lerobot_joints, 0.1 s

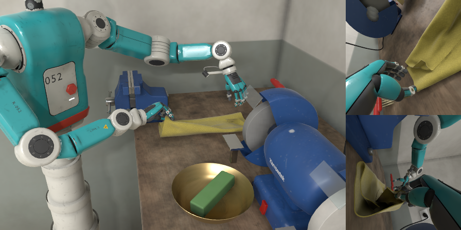R joints 35 2 -80 89 -12 -11 16, 254 214 60, 49 62 -61, -15 75 65, 0, tips 10 28 83, 16 33 83, 5 33 84, -8 29 81, -17 30 72. L joints 34 58 -6 59 72 -71 -55, 362 414 66, -1 18 -98, -89 45 9, 26, tips 10 -13 82, 14 -49 83, 3 -49 82, -9 -49 80, -18 -50 72. Torso joints 422. Camera 713 -398 492, -52 71 -48, 81 59 0
{"right_j1.pos": 35.4, "right_j2.pos": 2.5, "right_j3.pos": -80.2, "right_j4.pos": 89.2, "right_j5.pos": -11.5, "right_j6.pos": -10.9, "right_j7.pos": 16.1, "right_grip.pos": 0, "right_thumb_x.pos": 10.3, "right_thumb_y.pos": 28.1, "right_thumb_z.pos": 83.0, "right_index_x.pos": 15.7, "right_index_y.pos": 33.2, "right_index_z.pos": 83.0, "right_middle_x.pos": 4.5, "right_middle_y.pos": 32.9, "right_middle_z.pos": 83.7, "right_ring_x.pos": -8.2, "right_ring_y.pos": 28.7, "right_ring_z.pos": 80.6, "right_little_x.pos": -17.5, "right_little_y.pos": 29.8, "right_little_z.pos": 72.3, "left_j1.pos": 33.9, "left_j2.pos": 57.6, "left_j3.pos": -6.4, "left_j4.pos": 59.1, "left_j5.pos": 71.6, "left_j6.pos": -71.1, "left_j7.pos": -55.0, "left_grip.pos": 42, "left_thumb_x.pos": 10.0, "left_thumb_y.pos": -12.8, "left_thumb_z.pos": 82.1, "left_index_x.pos": 13.6, "left_index_y.pos": -49.0, "left_index_z.pos": 82.9, "left_middle_x.pos": 2.8, "left_middle_y.pos": -49.1, "left_middle_z.pos": 82.4, "left_ring_x.pos": -8.8, "left_ring_y.pos": -49.2, "left_ring_z.pos": 80.5, "left_little_x.pos": -18.2, "left_little_y.pos": -50.4, "left_little_z.pos": 71.9, "t1.pos": 421.9}

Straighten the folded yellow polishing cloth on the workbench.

{"right_j1.pos": 27.8, "right_j2.pos": -0.7, "right_j3.pos": -76.4, "right_j4.pos": 87.8, "right_j5.pos": -14.1, "right_j6.pos": -12.1, "right_j7.pos": 16.0, "right_grip.pos": 0, "right_thumb_x.pos": 12.3, "right_thumb_y.pos": 51.8, "right_thumb_z.pos": 71.4, "right_index_x.pos": 12.2, "right_index_y.pos": 21.2, "right_index_z.pos": 77.9, "right_middle_x.pos": 3.2, "right_middle_y.pos": 25.8, "right_middle_z.pos": 80.0, "right_ring_x.pos": -8.2, "right_ring_y.pos": 28.7, "right_ring_z.pos": 80.6, "right_little_x.pos": -17.4, "right_little_y.pos": 29.7, "right_little_z.pos": 72.6, "left_j1.pos": 34.0, "left_j2.pos": 57.6, "left_j3.pos": -6.4, "left_j4.pos": 59.0, "left_j5.pos": 71.6, "left_j6.pos": -71.1, "left_j7.pos": -55.0, "left_grip.pos": 42, "left_thumb_x.pos": 10.2, "left_thumb_y.pos": -12.8, "left_thumb_z.pos": 82.3, "left_index_x.pos": 13.7, "left_index_y.pos": -49.3, "left_index_z.pos": 83.0, "left_middle_x.pos": 2.8, "left_middle_y.pos": -49.4, "left_middle_z.pos": 83.2, "left_ring_x.pos": -8.7, "left_ring_y.pos": -49.2, "left_ring_z.pos": 80.5, "left_little_x.pos": -18.3, "left_little_y.pos": -50.7, "left_little_z.pos": 71.9, "t1.pos": 421.9}
